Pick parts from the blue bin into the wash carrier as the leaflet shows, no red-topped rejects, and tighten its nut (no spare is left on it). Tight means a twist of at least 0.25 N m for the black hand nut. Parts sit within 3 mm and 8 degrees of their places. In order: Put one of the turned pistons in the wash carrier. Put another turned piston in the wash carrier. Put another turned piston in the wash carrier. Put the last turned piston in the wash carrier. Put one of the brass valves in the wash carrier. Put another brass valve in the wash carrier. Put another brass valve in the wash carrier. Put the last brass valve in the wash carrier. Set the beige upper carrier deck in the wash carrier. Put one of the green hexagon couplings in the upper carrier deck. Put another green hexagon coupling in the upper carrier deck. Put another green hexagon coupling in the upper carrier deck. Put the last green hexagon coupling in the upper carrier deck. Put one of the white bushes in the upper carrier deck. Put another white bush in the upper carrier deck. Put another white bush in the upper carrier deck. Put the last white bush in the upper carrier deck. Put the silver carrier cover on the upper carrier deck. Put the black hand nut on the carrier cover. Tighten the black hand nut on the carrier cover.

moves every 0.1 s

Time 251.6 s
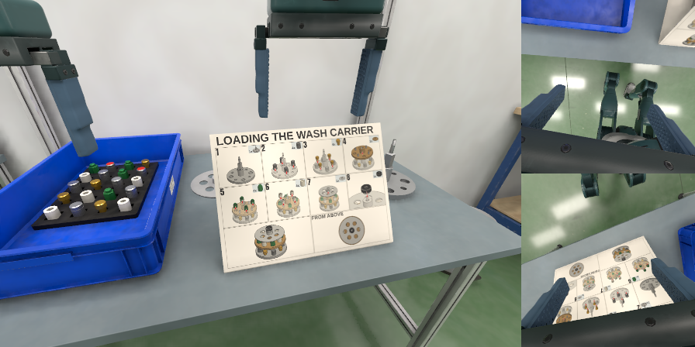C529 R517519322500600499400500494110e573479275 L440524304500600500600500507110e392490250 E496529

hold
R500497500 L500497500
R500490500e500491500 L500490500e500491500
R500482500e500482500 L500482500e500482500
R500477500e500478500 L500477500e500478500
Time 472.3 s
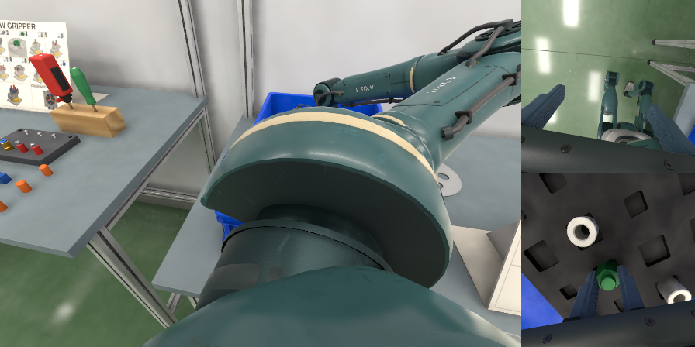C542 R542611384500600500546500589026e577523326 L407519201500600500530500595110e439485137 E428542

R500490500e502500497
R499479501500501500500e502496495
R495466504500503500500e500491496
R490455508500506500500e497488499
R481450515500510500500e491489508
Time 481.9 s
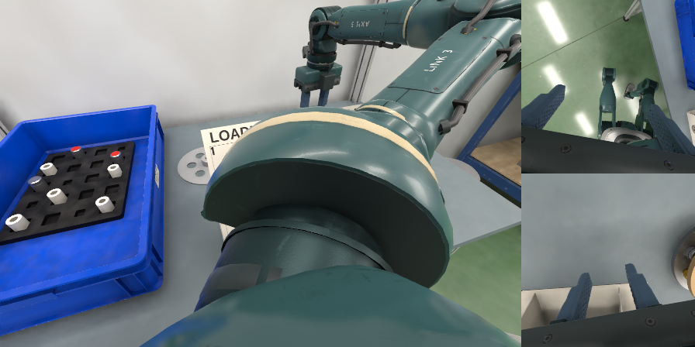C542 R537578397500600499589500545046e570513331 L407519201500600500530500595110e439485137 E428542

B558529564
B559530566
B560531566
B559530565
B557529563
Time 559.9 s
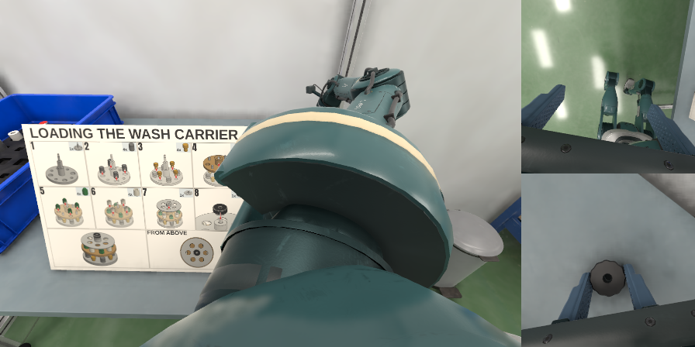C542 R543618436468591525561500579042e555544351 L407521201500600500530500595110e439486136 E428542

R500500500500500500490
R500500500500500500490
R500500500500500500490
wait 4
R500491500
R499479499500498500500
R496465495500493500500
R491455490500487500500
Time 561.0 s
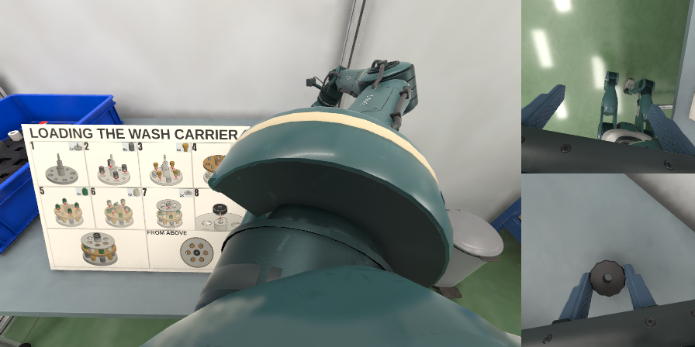C542 R543609435467591523558500582042e557540349 L407521201500600500530500595110e439486136 E428542

R484451481500477500500
R477454473499467500500
R473462468499461500500e504492496
R472471465499457500500e501497498
R473476465499457500500
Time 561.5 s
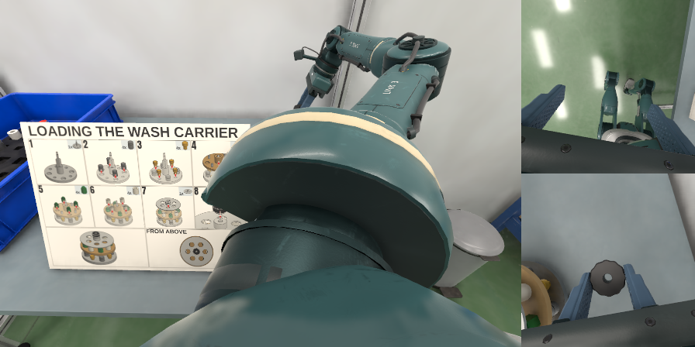C542 R531585420460592500499500600042e562531346 L407520201500600500530500595110e439485137 E428542

R475479467499460500500
R480485474499468500500
R487490482499478500500
R494495491499489501500
R498499497
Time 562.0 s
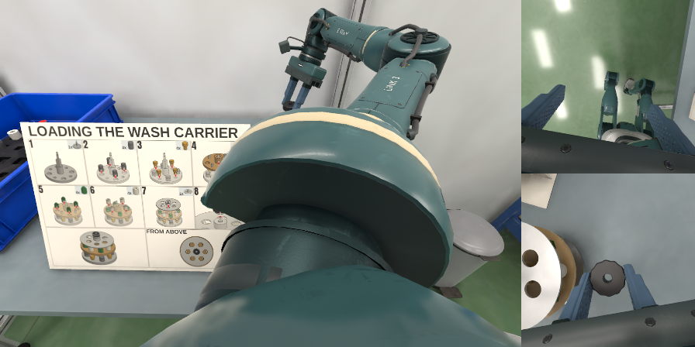C542 R522578408465592480451500587042e560529346 L407520201500600500530500595110e439485137 E428542

hold
R500500500500500500500
R500500500 B500501499
B498503489
B494507472
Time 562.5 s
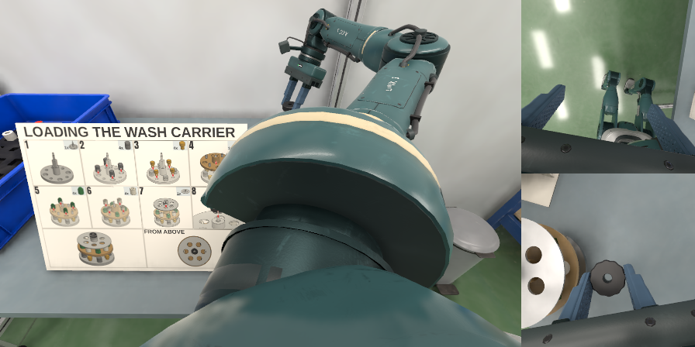C542 R522578408465591479450501587042e559529347 L407520201500600500530500595110e440485136 E428542

B491512456
B490514450
B490512455
B493508469
B497504487
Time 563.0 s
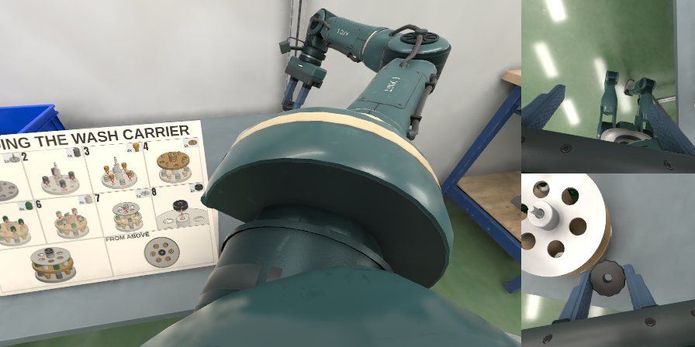C542 R522578408464591480451500587042e559529347 L407520201500600500530500595110e439485137 E428542

hold
hold
hold
hold
hold
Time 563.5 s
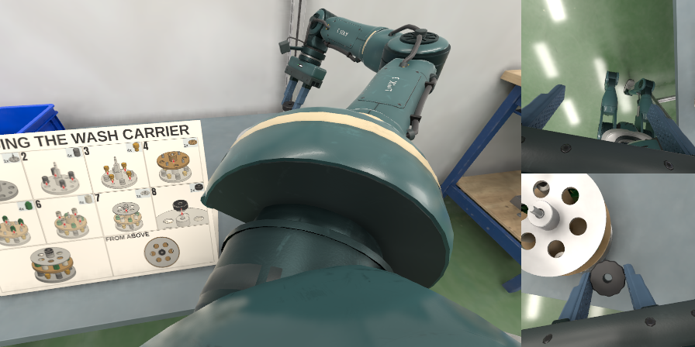C542 R522578408465591480451500587042e560529346 L407520201500600500530500595110e439485137 E428542

R500498500
R500490499500499500500
R498480496500496500500
R494475487500488500500
R490476475500478500500
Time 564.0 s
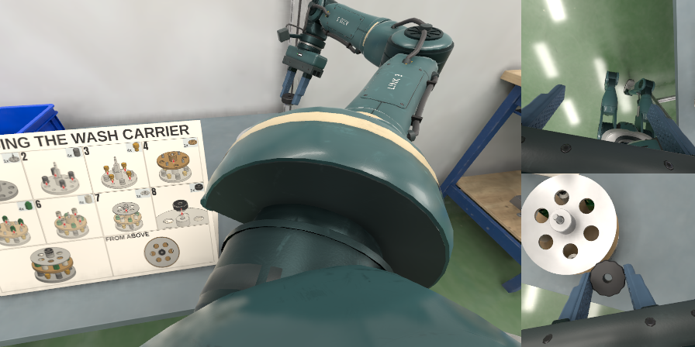C542 R520569404468591475439500580042e560528346 L407520201500600500530500595110e439485137 E428542

R485488464500467500500e503491496
R482501456499458500500e502486495
R481508453499455499500e501485495
R482510455499458500500e499485496
R486509465499467500500e498490498
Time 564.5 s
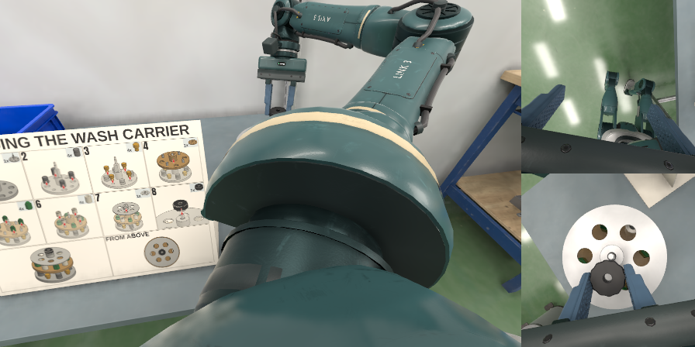C542 R511571381494591460401500517042e561521344 L407520201500600500530500595110e439485137 E428542

R491506477499477500500
R495503489499488501500
hold
R500500500500500500500
hold
hold
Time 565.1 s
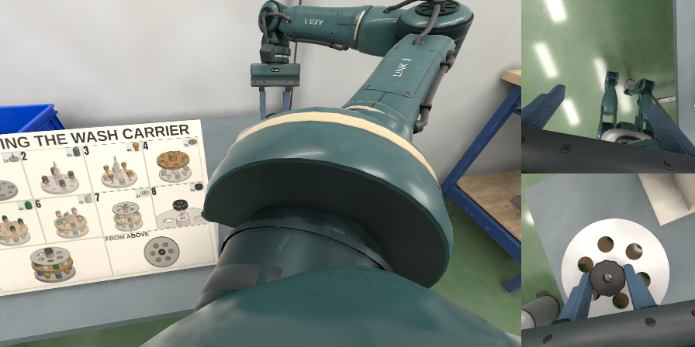C542 R509572377499591459400500501042e561520344 L407519201500600500530500595110e439485137 E428542

R499503500
R498507500499500500500
R498509501
R499508501
R500508500
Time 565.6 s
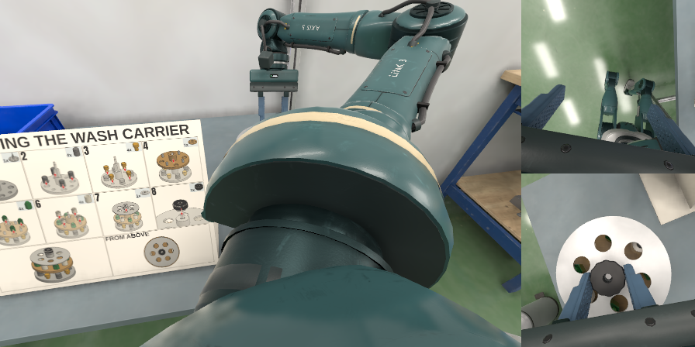C542 R509575377499591458400500501042e560520344 L407519201500600500530500595110e439485137 E428542

R500508499
hold
R500501500
hold
hold
R500501500500517500500
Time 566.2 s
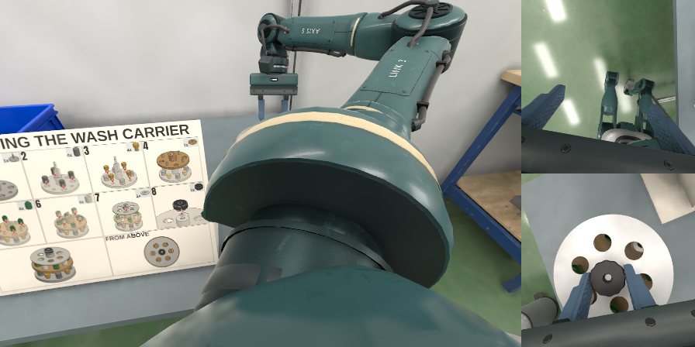C542 R509577377498591458400500505042e560521345 L407519201500600500530500595110e439485137 E428542

R499501500500535500500
R499501500500541500500
R499500500500541500500
R499500500500540500500
R499500500501540500500
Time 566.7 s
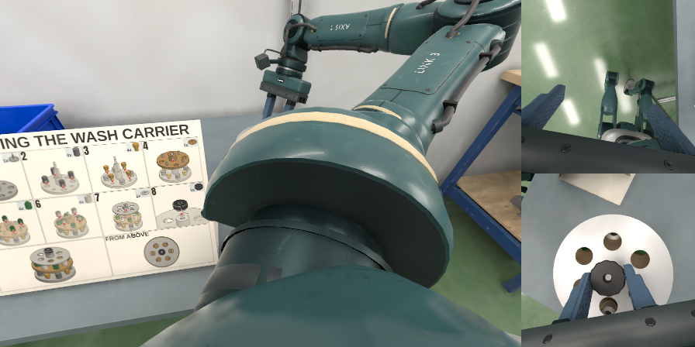C542 R508577377470591471431501573042e568515335 L407519201500600500530500595110e439485137 E428542

R499500500501540500500
R499500500501540500500
R499500500501540500500
R499500500501540501500
R499499500501540501500
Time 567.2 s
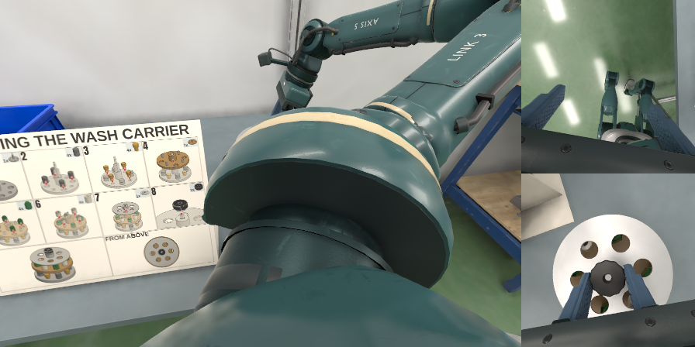C542 R508577378459591500503501600042e573505321 L407519201500600500530500595110e439485137 E428542

R499499499501539500500
R499499499501536500500e500486484
R499499499501533500500e513511489
R499498499501533500500e515518493
R499498499501535500500e507509497
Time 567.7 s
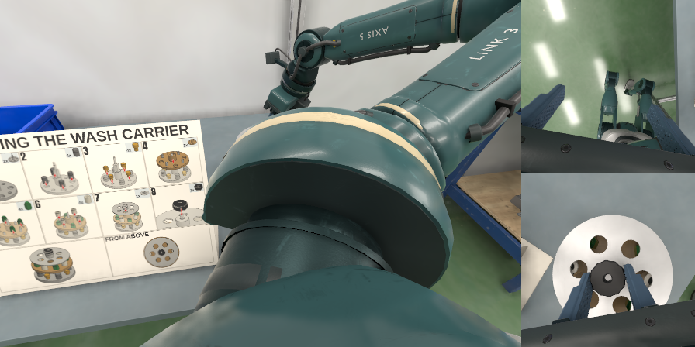C542 R508578378470592526566501575042e575502314 L407519201500600500530500595110e439485136 E428542

R499498499501537500500e496494501
R498498499500539500500e492492507
R498498498500540500500e496506515
R499498499500540500500e498515522
R499498499500540500500
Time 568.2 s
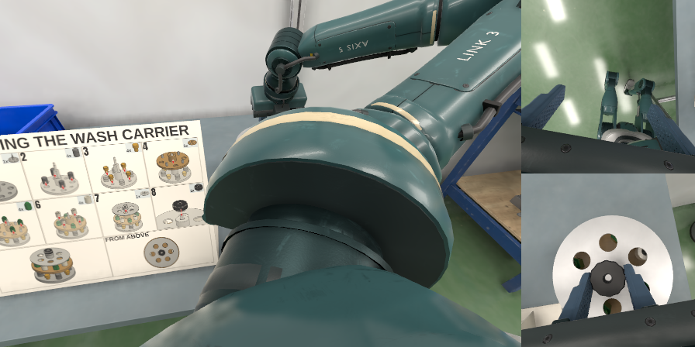C542 R509578378497592539600499509042e573504319 L407520201500600500530500595110e439485136 E428542

R499498499500541500500e481497526
R498498499500541501500
R498498499500540501500
R498498499500540500500
R498498499500540501500
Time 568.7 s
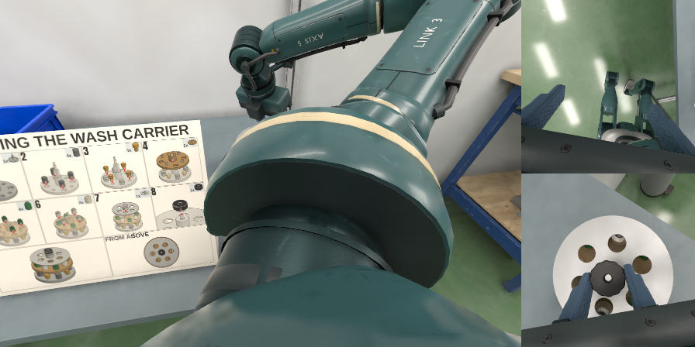C542 R509578378527592530577498437042e562502333 L407519201500600500530500595110e439485136 E428542

R498498499501532501500
R498498499501517500500
hold
hold
R497499500500499501514
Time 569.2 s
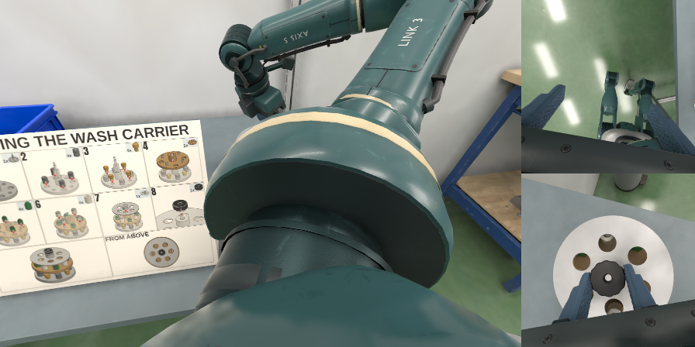C542 R509578378533592523561498421042e557503338 L407519201500600500530500595110e439485136 E428542

hold
R499499500
hold
R501499500500499500500
R500499501497488500500
